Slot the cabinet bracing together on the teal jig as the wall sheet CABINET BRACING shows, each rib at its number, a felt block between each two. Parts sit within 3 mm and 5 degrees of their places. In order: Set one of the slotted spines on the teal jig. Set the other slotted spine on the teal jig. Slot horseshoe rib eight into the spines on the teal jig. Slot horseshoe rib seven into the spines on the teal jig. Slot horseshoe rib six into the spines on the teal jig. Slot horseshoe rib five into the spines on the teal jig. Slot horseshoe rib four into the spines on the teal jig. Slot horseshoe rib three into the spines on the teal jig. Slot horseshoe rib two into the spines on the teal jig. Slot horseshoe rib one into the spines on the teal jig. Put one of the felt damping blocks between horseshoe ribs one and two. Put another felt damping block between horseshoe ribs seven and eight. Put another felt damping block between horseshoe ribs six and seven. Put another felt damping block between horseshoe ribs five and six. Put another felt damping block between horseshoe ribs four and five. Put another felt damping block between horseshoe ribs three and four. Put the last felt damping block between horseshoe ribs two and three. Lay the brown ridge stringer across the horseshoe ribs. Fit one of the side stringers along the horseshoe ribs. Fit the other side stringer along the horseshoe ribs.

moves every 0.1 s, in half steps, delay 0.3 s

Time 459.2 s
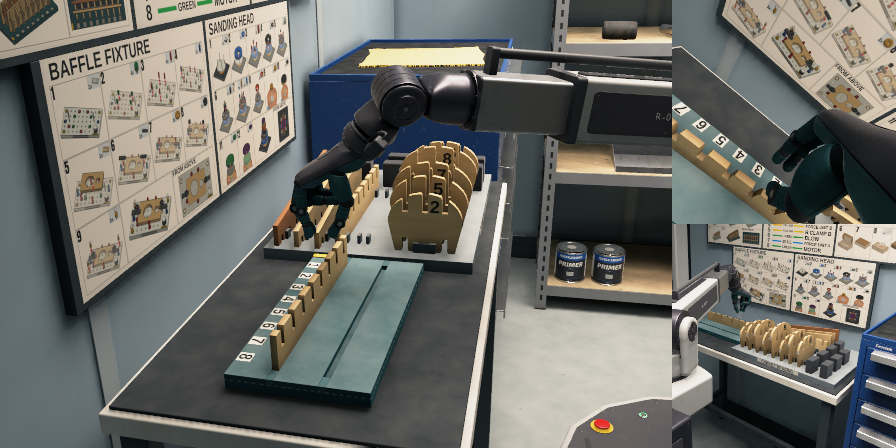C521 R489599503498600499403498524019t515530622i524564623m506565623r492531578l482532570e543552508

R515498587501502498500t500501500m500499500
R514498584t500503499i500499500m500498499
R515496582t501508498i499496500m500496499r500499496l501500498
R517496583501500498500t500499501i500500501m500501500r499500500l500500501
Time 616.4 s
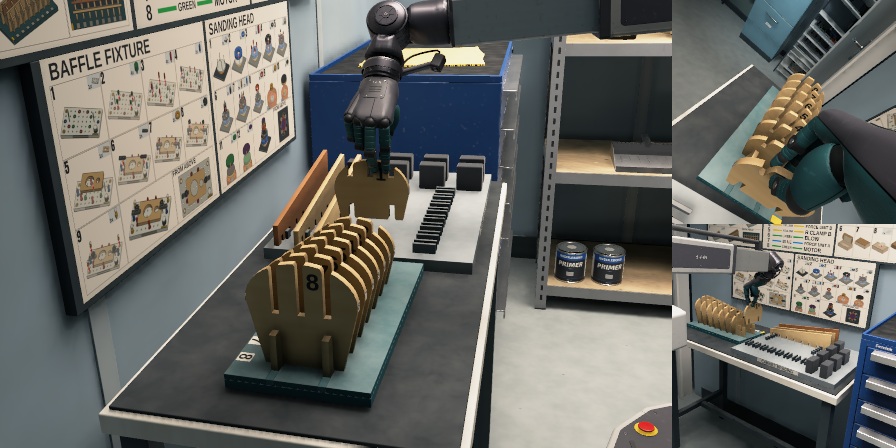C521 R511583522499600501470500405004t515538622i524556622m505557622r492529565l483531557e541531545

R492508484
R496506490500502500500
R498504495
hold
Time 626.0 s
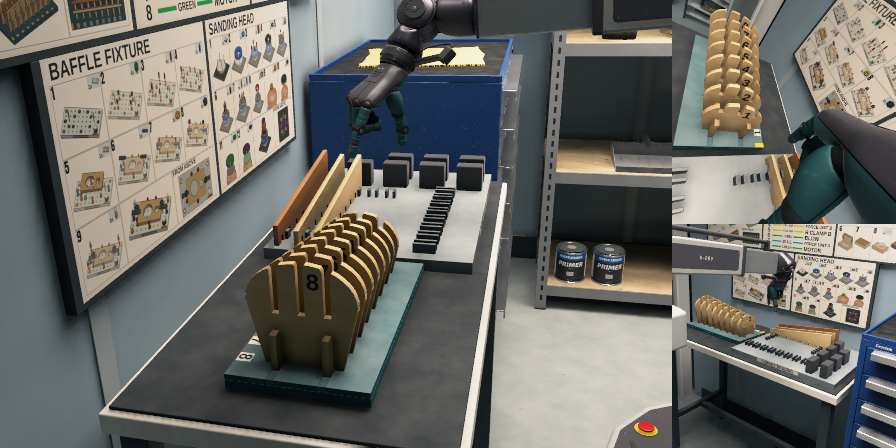C521 R512581551500600500420500441065t515490622i516603619m506537587r491531578l482532570e556529564

R523510549500518500500t500510502i500492503m500498496r500499496l501500498
R527514564500526500500t500502500i500499501m500499500r500500499l500501500
R534518575500532500500t500501499i499500500m500500501
R538522579500534500500i499499500r500500501
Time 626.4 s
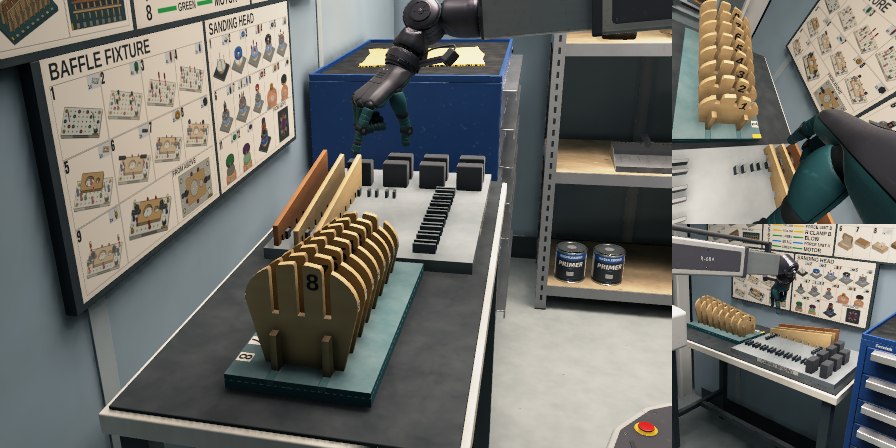C521 R515583559500600500414500449057t515495623i516599620m506536586r492531578l482532570e561530568

R541524578502532501500t500502499i500496501
R541524578503534499500t500503500
R541522574501534498500t500504500
R542520576500534500500t500505500i500499500
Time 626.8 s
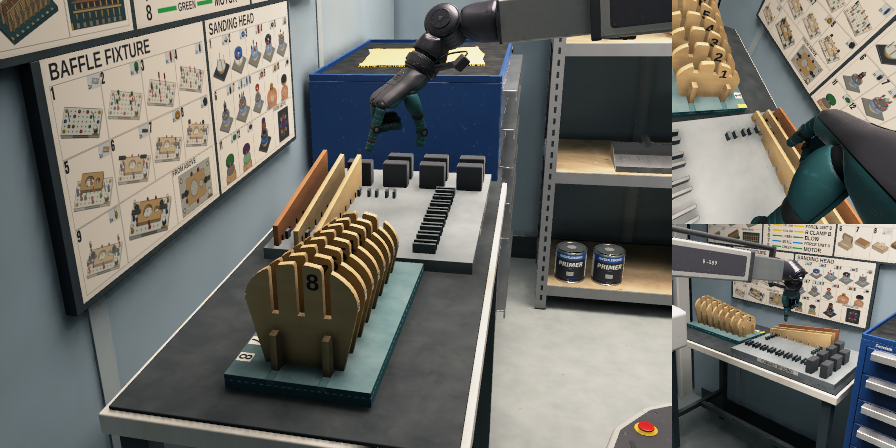C521 R524588576500600500404499472055t515497622i515597621m506536587r492531578l482533570e572534577

R541518578502534501500i500499500
R541518578503534499500t500504500i500498501
R539520577501532498500t500504500i500495501
R537522576501532498500i500494501
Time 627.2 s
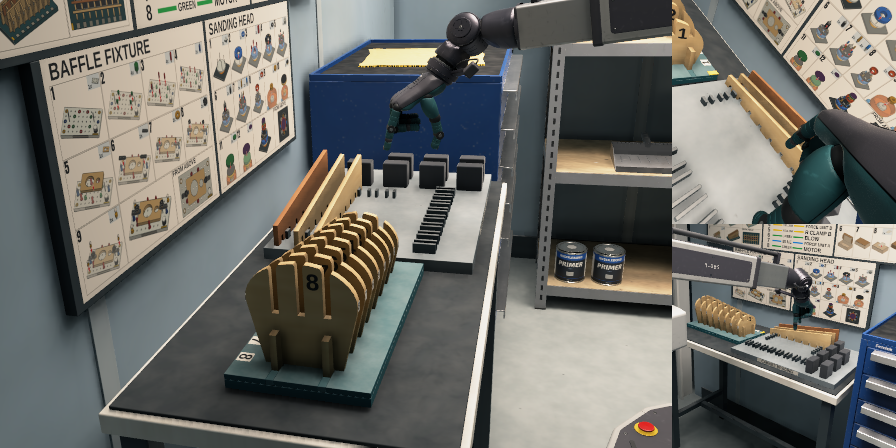C521 R533592593499600499400499498048t515502622i515594621m506536587r492531578l481533570e582538585

R535524571503530499500t500503500i500498500
R527528564503518499500i500499500
R518530555t500499500i500496501l501500501
R509528541t500502500i500497501
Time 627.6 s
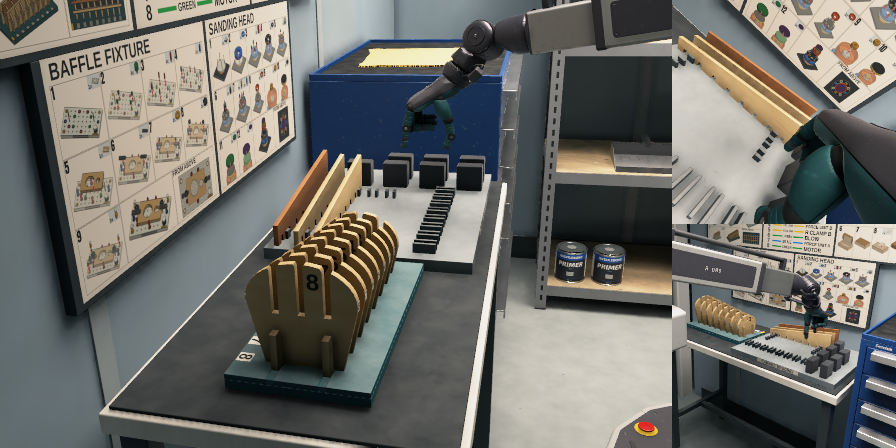C521 R542597609500600499403500522042t515506622i516589622m506536587r492531578l481533570e589542593

R505524530500502500500
R504518521t500502500
R504512517
R501506509
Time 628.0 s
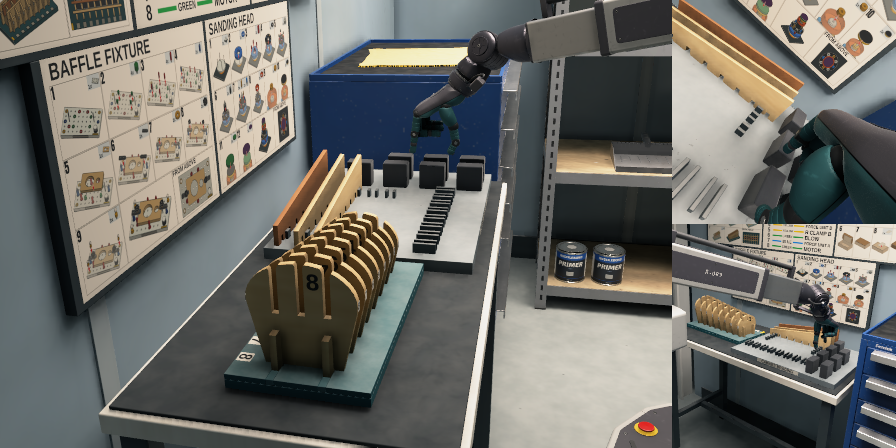C521 R544603619500600499403500525039t515507622i516587623m506536587r492531578l482533571e591547601

hold
hold
hold
hold
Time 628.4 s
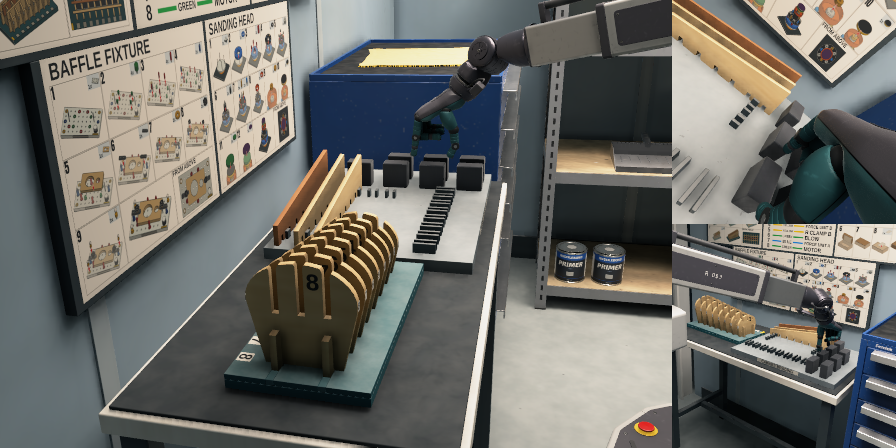C521 R545605621500600500403500526038t515508622i516587623m506536587r492531578l482533571e591548603

R500504500
R501510498
R501516498
R501520498
R498522499
R497518501
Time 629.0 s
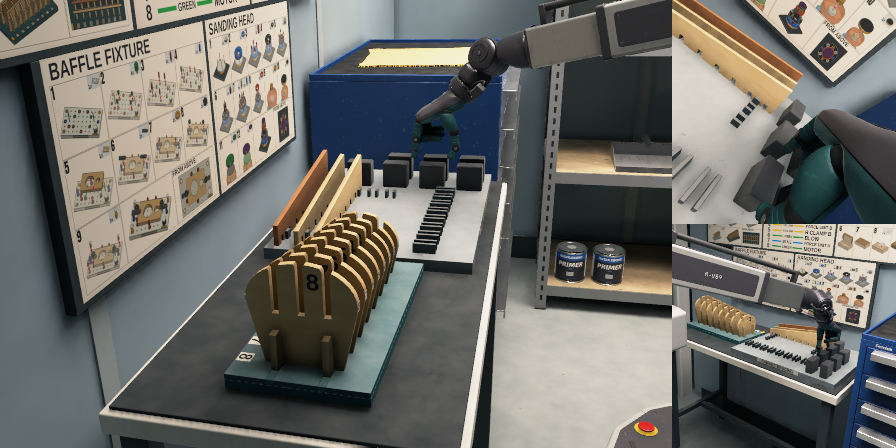C521 R545607621500600500403500526038t515508622i516587623m506536587r492531578l482533571e592550602

R497514501
R500508500
R500504500
hold
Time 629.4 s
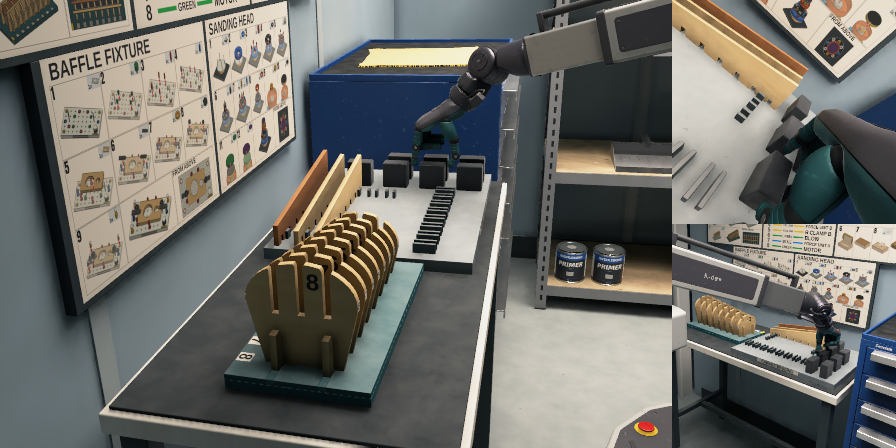C521 R545611621500600500403500526038t515508622i516587623m506536587r492531578l482533571e591553602

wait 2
Rt500501500i500496500
Rt500503500i500494500
Ri499496500
Rt500502500i499495500
Rt500502500i500493500
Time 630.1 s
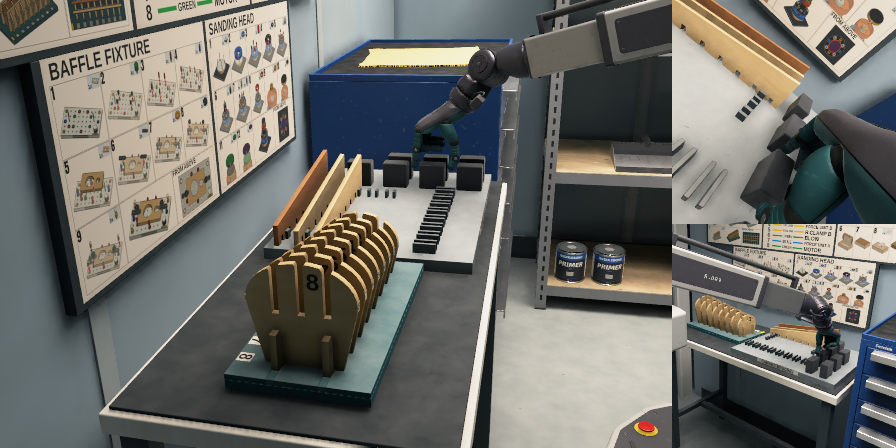C521 R545611621500600500403500526036t515509622i516584623m506536587r492531578l482533571e592554602

Rt500502500i500493500
Rt500500499i500499500
Rt500506499i500496500m500500499r500500498l500500499
Rt501511499i501491500m500498496r500499496l501499496
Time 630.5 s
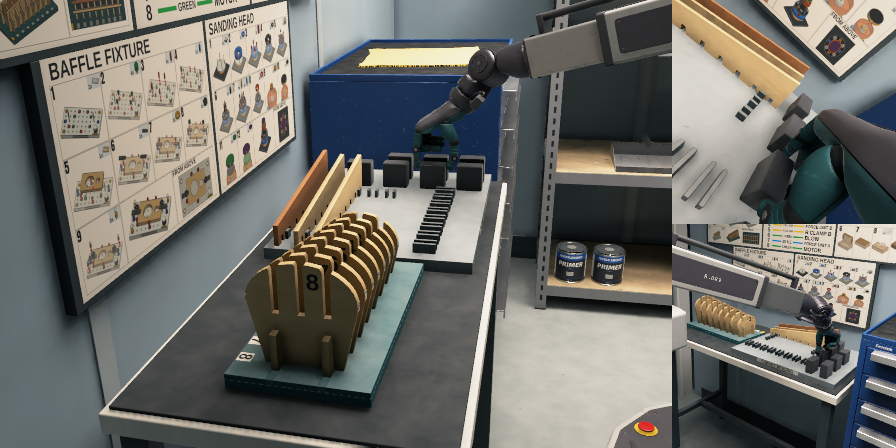C521 R545611621500600500403500526031t515511622i515578623m506536587r492531578l482533571e592554602

Rt501512499i501487499
Rm500498496r500499496l502499496
Rt500512498i501486498m500498496r500499496l502500496
Ri501487499m500498496r500499496l501500496
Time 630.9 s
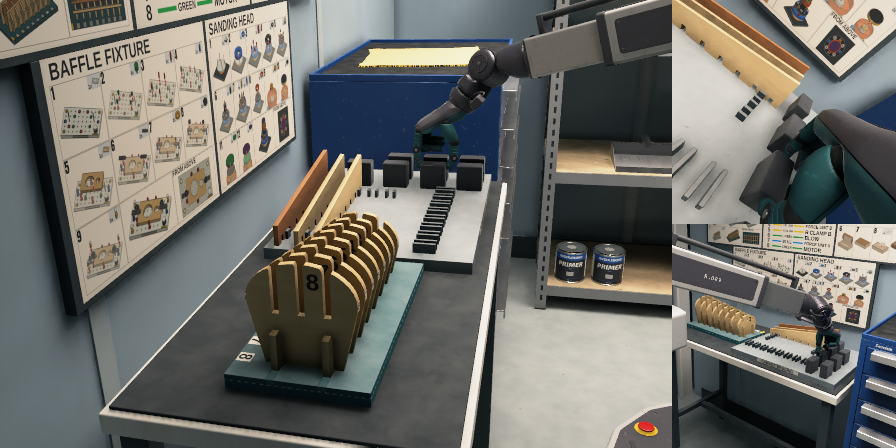C521 R545611621500600500403500526028t515513622i515578623m506535584r492531576l482532568e592554602

Rm500499496r500499496l501499496
Rm500499496r500499496l500499496
Rm500499496r500499496l500500496
Rm500499496r500499496
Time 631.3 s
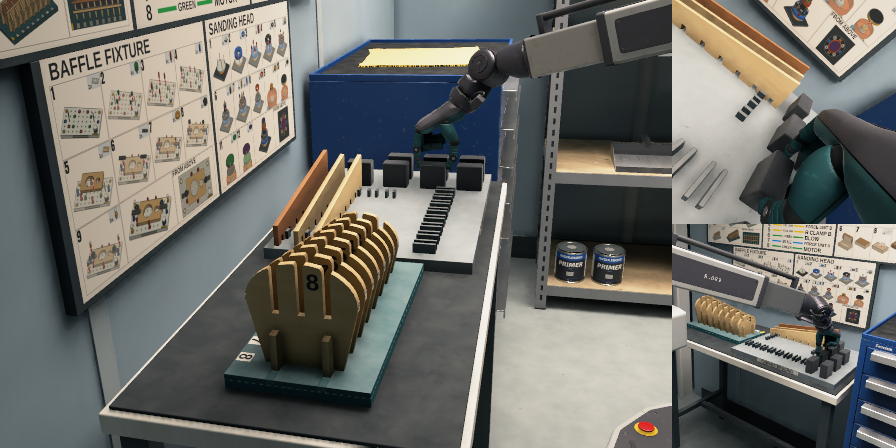C521 R545611621500600500403500526026t515514622i515577623m507533579r492529572l483531563e592554602

Rm500500496r500500496l500500498
hold
R500496500
R500484500m500501498r500500497
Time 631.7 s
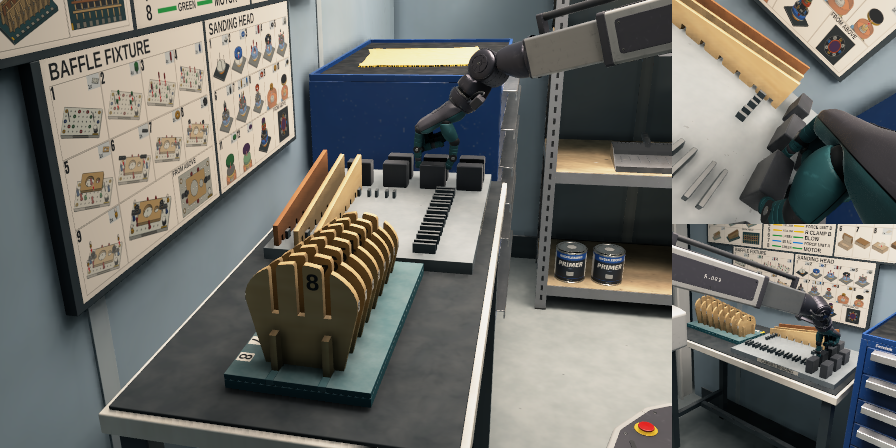C521 R545611621500600500403500526026t515514622i515578623m507531574r492528567l483531558e592554602

R500468500
R499454497
R493450480
R481458453
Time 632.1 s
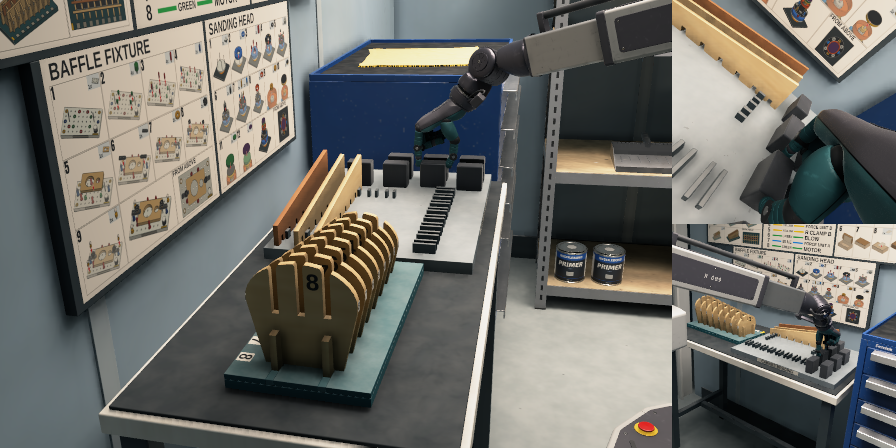C521 R546608621500600500403500526026t515514622i515578623m507532571r492528565l483531557e592551602

R470468431
R465478418
R464482411
R461482408
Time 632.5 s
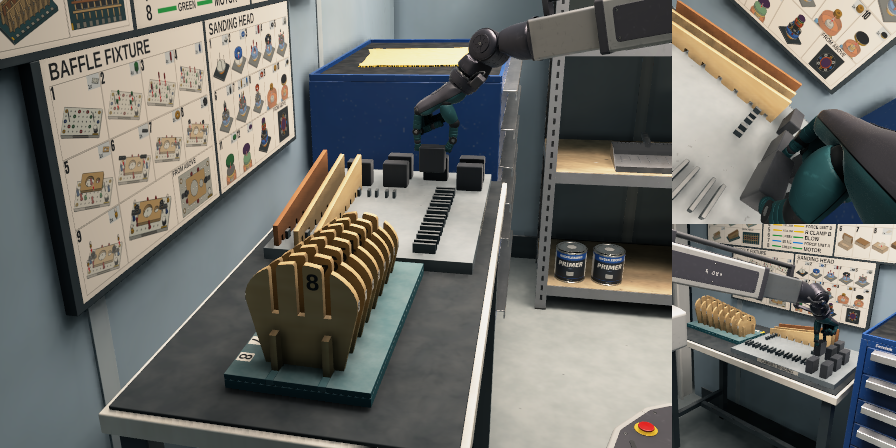C521 R543599614500600500403500526026t515514622i515578623m507533571r492528564l483531557e590543594

R459484407
R459486407
R460486409
R461484412
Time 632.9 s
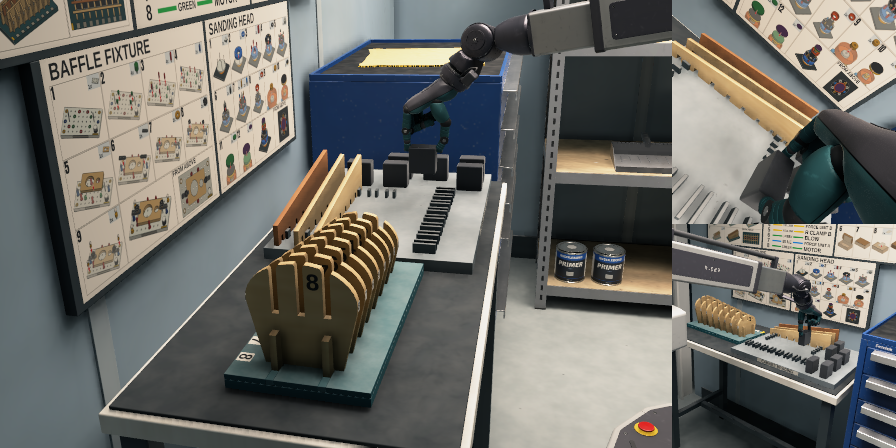C521 R535594594500600500403500526026t515514622i515578623m507533571r492528564l483531557e584539577

R461482412
R461480412
R461480412500502500500
R460482409
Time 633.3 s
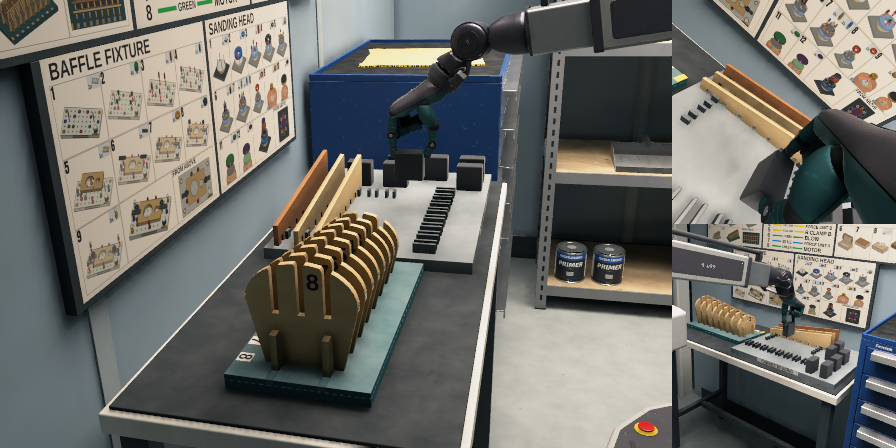C521 R527591573500600500403500526026t515514622i515578623m507533571r492528564l483531557e577536560

R458484409
R460484409
R462484410
R464484411497500501500
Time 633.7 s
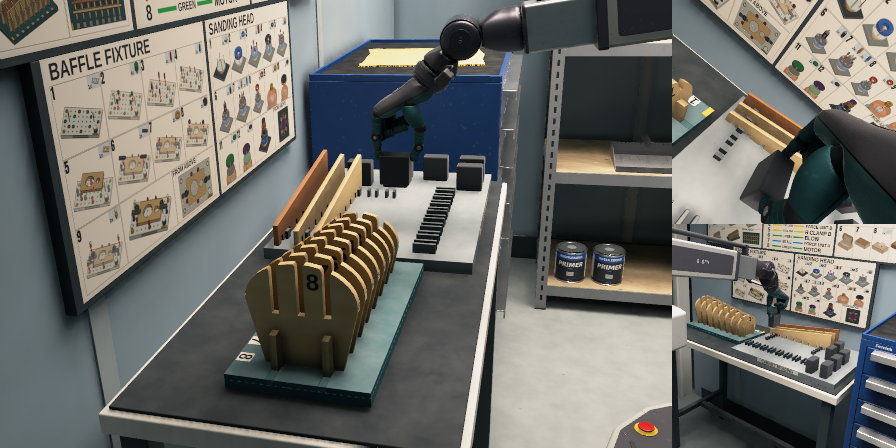C521 R518587553500600501404500527026t515514622i515578623m507533571r492528564l483531557e569533543

R466484412
R466486416
R465488422
R470492431
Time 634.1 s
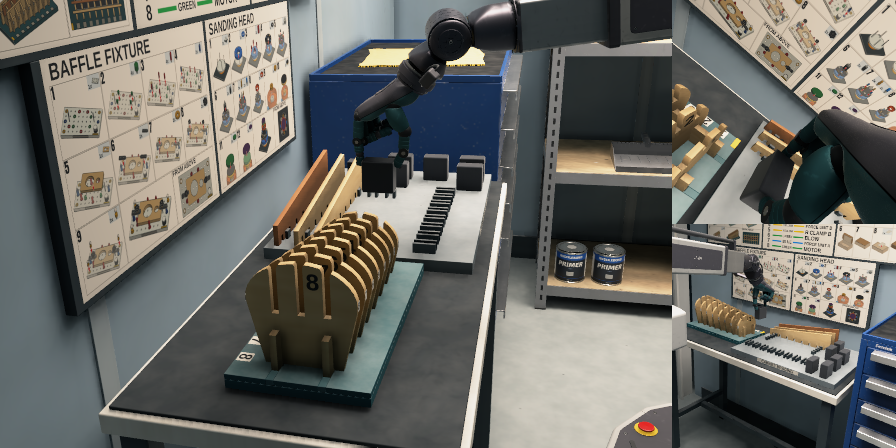C521 R510583533500600500404500527026t515514622i515578623m507533571r492528564l483531557e562530526

R477498447
R482502460
R489508476
R496512490
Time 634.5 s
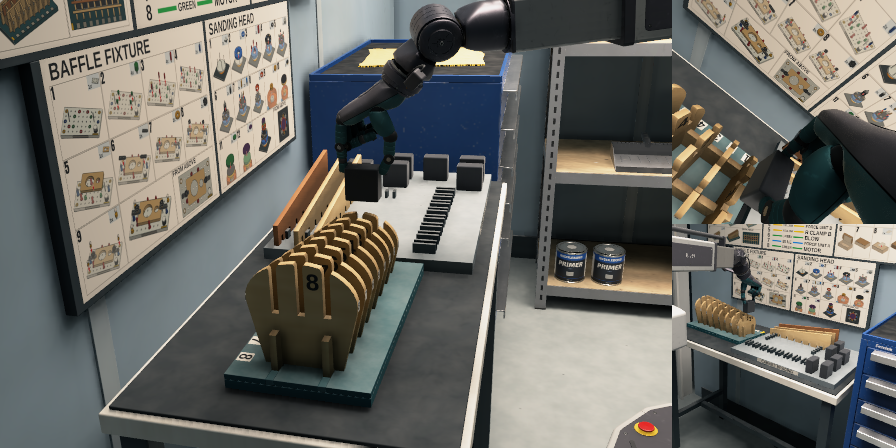C521 R503581516500600500404500527026t515514622i515578623m507533571r492528564l483531557e555529513

R498510499
hold
hold
hold
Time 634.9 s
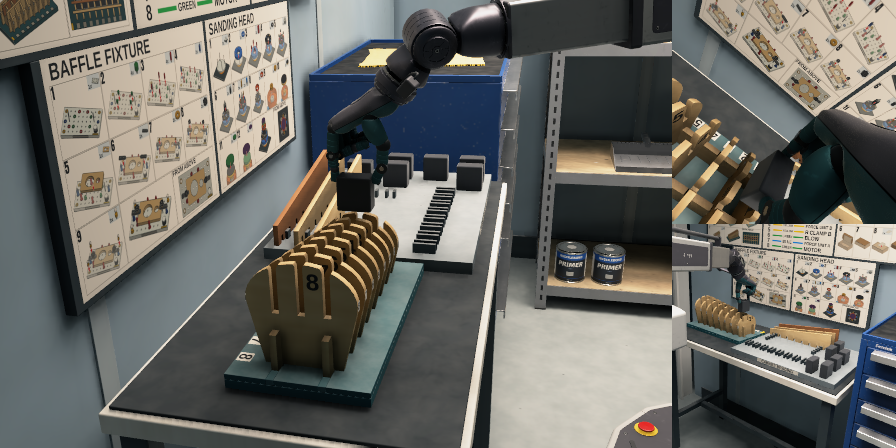C521 R501583511500600500404500527026t515514622i515578623m507533571r492528564l483531557e554530510

hold
hold
R500500504
hold
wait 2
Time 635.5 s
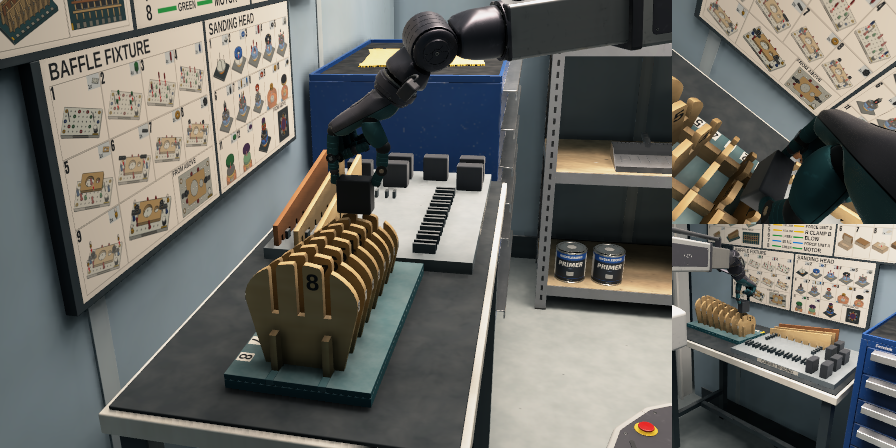C521 R501583511500600500404500527026t515514622i515578623m507533571r492528564l483531557e554530510

R499506502
R497514501
R499524502
R501532503
R500538504
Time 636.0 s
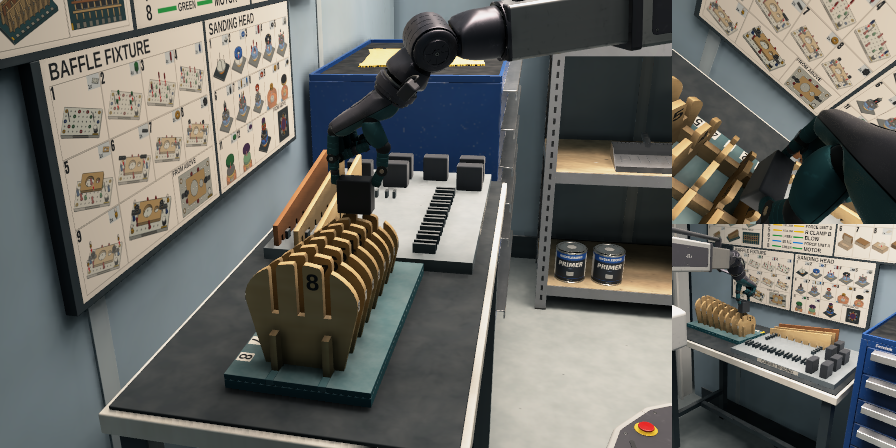C521 R501584511500600500404500527026t515514622i515578623m507533571r492528564l483531557e554532511

R500540504
R501540503
R499542502
R499540502
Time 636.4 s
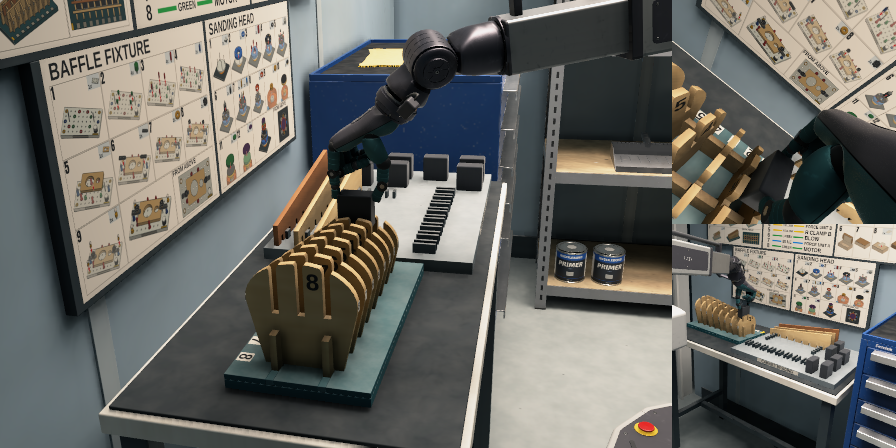C521 R501592511500600500404500527026t515514622i515578623m507533571r492528564l483531557e554539511

R498538504
R498530504
R501524503
R501516503
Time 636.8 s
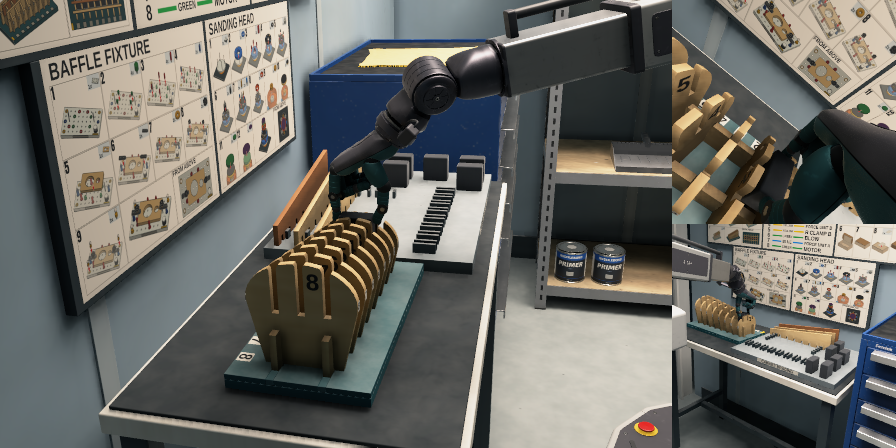C521 R501601512500600500404500527026t515514622i515578623m507533571r492528564l483531557e553546511

R498510504
hold
R499502502
hold
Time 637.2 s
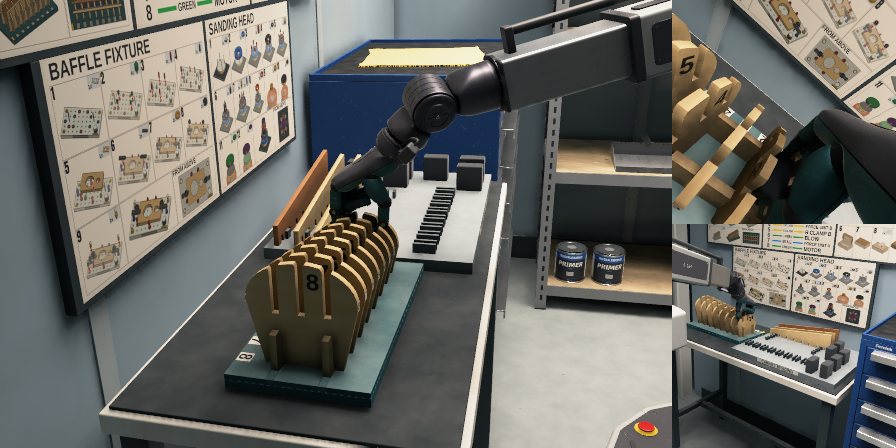C521 R501605512500600500404500527026t515514622i515578623m507533571r492528564l483531557e553550511

hold
Rt499508499i501489499m500500499
Rt500503500i501496500m500500499r500500499
Rt500499500i500501500m500500501r500500501
Rm500500501r499500500
